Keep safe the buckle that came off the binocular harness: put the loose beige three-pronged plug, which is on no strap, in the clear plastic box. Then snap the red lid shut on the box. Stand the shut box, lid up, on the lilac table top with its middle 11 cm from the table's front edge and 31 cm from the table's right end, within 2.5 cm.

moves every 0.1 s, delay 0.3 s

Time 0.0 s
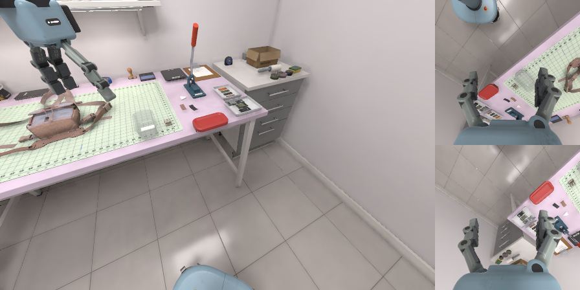C546 R548501359500600500406500533104e552458280 L434538320500600500406500533104e384429284

hold
R500500499 L500499500
L499497504501500500500
L496494512504500499500
R500499500 L494491520506499498500
L490487527508499498500
L487483533510498498500
L483479538512498498500
L479476543514497498500
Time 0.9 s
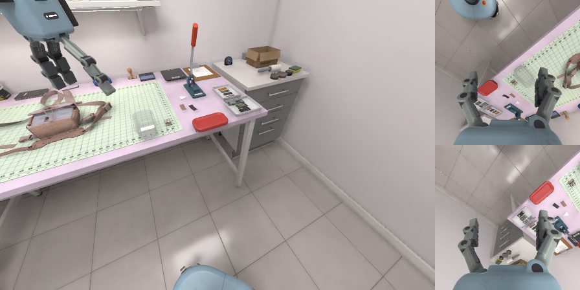C546 R548501359500600500406500533104e552458280 L432535327502600506405500532104e380432281

L474473545515496497500
L469472546515494497500
L465473545515493497500
L463474543514492497500
L463478541513491497500e491556495
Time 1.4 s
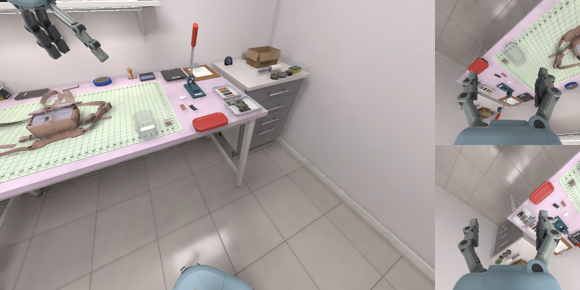C546 R548501359500600500406500533104e552457280 L421523348506596528404498527104e367448272

Re500503500 L464483538512490497500e498560502
L467491536509491496500e506563509
L471499534507494497500
L476506533
L483514531501501502500
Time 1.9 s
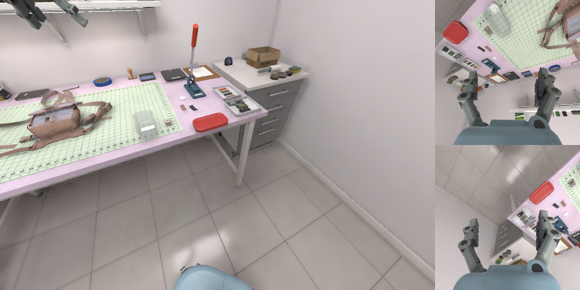C546 R548502359500600500406500533104e552458280 L402512370507587549401501512104e364478272

L493522529498506504500
L503528527496512507500
L514532524494517509500
L526532520492521509500
L537530516490524508500
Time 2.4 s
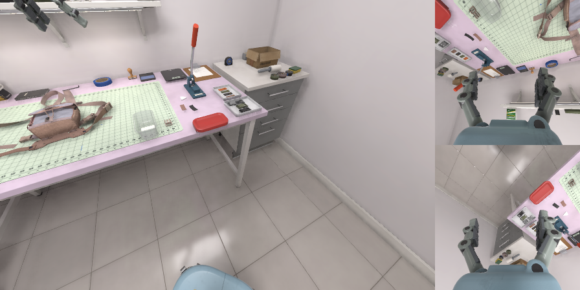C546 R548501359500600500406500533104e552458280 L393517384508586551401501513104e377499283

L545525512490526508500
L551519508491527507500
L552512505491527506500
L550506502492525505500
L547502499493523504500
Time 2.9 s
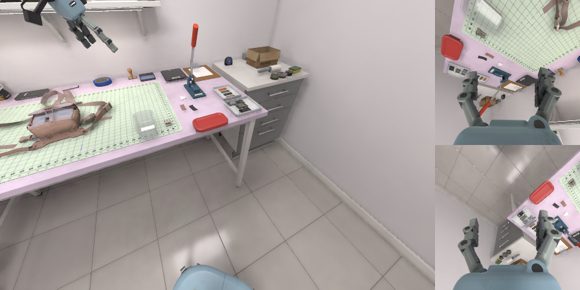C546 R548502359500600500406500533104e552458280 L410534395514594531417494555104e408508304

L541500498494520503500
L533498497496516502500
L524498497497512502500
L515498497498508501500
L508498499499504500500
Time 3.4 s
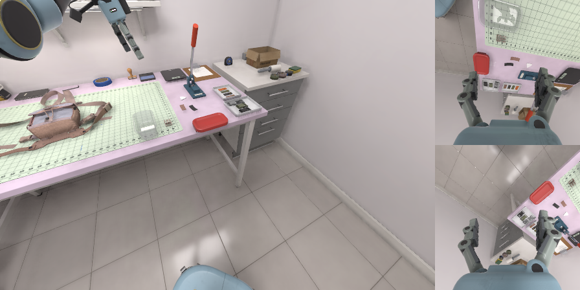C546 R548502359500600500406500533104e552457280 L434536396516598512448498585104e427503313

hold
hold
hold
hold
L500499499
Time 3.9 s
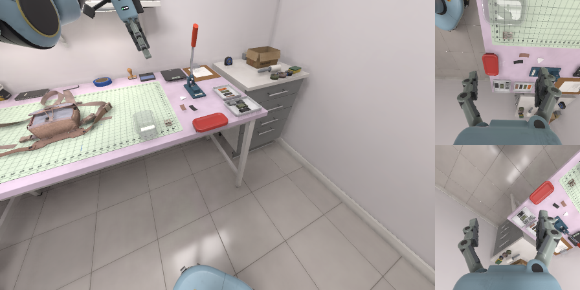C546 R548502359500600500406500533104e552457280 L440536395516598508456500590104e431502314

hold
L500499499
hold
L500499499
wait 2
R500502499e500506500 L500502499e500504500
R500507499e500512500 L500507499e500509500
R500513499e500517500 L500513499e500514500
R500517500e500521501 L500518500e500517500
R500522499e500530501 L500522500e500520500
R500526499e500536502 L500525499e500523500
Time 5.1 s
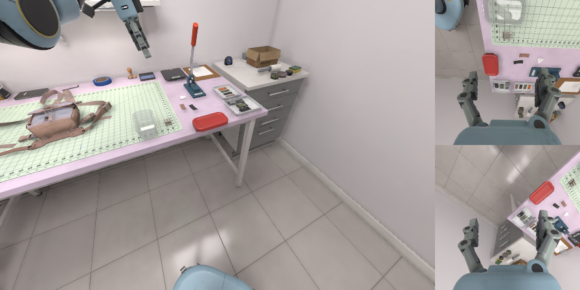C546 R548501359500600500406500533104e552459280 L440536395516598508456500590104e430503314

R500524499e500531501 L500523499e500523500
R500520499e500523500 L500520500e500522500
R500521499e500524500 L500521499e500522500
R500521499e500524501 L500521499e500521500
R500519499e500522501 L500519499e500520500
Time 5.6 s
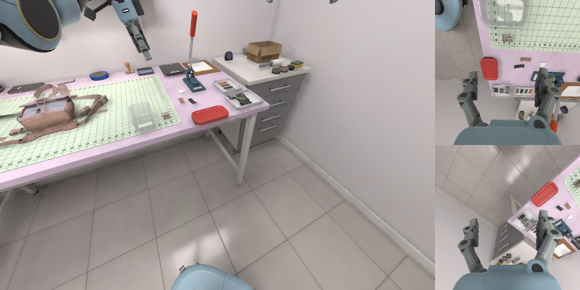C546 R548503359500600500406500533104e552464281 L440537395516598507456500590104e430504314

R500517499e500520501 L500518500e500519501
R500518499e500521501 L500518499e500520501
R500520499e500524501 L500520499e500521501
R500520499e500524501 L500520499e500521500
R500520499e500522501 L500519500e500520501
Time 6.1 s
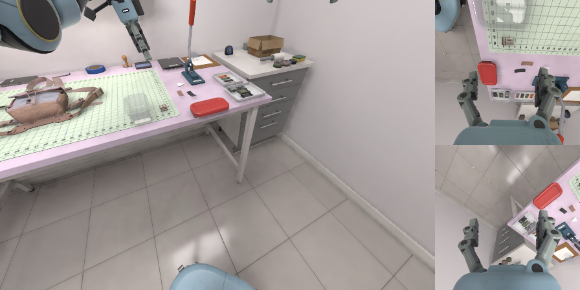C546 R548503358500600500406500533104e552465281 L440537395516598508456500590104e430504314

R500520500e500523501 L500519500e500521501
R500521499e500525501 L500520499e500522501
R500520499e500525501 L500520499e500522500
R500519499e500523501 L500519499e500521501
R500518499e500522501 L500519499e500521501
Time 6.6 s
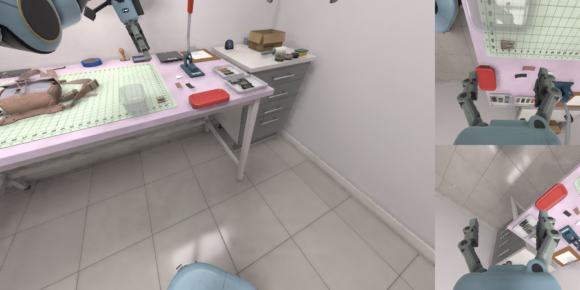C546 R548503358500600500406500533104e552467281 L440537395516598508456500590104e430504314

R500518499e500523501 L500518499e500521501
R500521500e500523501 L500519499e500521501
R500521500e501521501 L500518499e500520501
R500519500499500500500e501518501 L500516500e500519501
R501515499e501515502 L500512500e500518503
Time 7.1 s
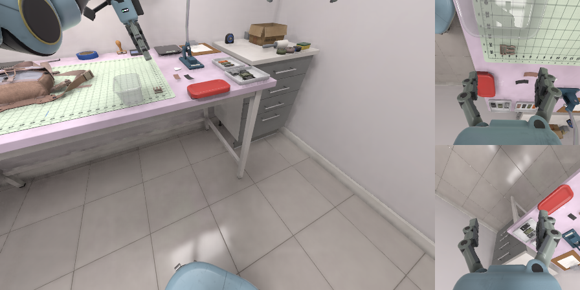C546 R548503358500600500406500533104e551469282 L440537394516598508456500590104e430505314

R501509499 L500507499
L500501499
hold
hold
L500501500
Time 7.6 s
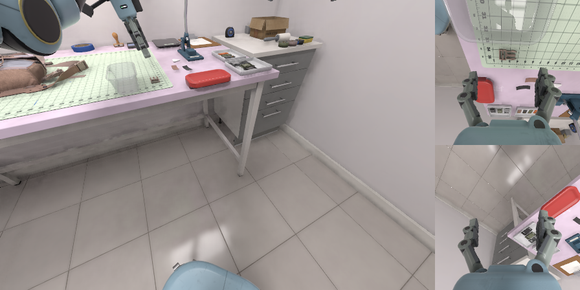C546 R548502358500600499406500533104e552467282 L440535394516598507456500590104e429504314

R500501500
L500502500500500501490
L501508500499500503500
L502515501497501505477
R500500500 L502519502497501506500
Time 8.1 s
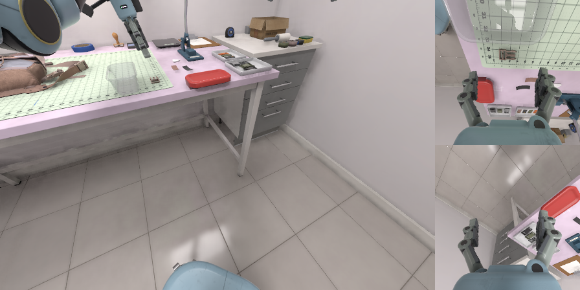C546 R548503358500600499406500533104e552468282 L440535394516598508456500590104e430504314

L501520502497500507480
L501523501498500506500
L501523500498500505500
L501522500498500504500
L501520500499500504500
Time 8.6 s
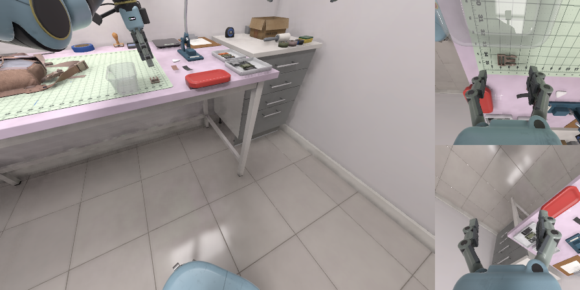C546 R548503358500600499406500533104e552467282 L441544395506600502457501590069e435502315

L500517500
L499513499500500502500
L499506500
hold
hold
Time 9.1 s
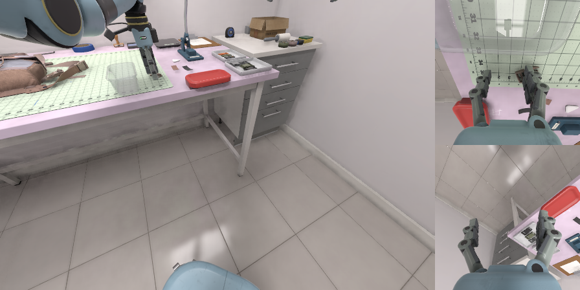C546 R548503358500600499406500533104e552467282 L441555395500600500457500590064e438502316

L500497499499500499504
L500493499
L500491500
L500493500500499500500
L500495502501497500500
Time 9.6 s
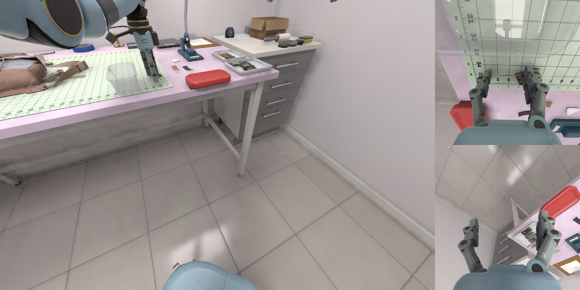C546 R548503358500600499406500533104e552467282 L441555395500600500457500590067e438501316

L500497504502496499500
L500498506503494498500
L499498507503491497505
L499498510504489497500
L499498512505488496500
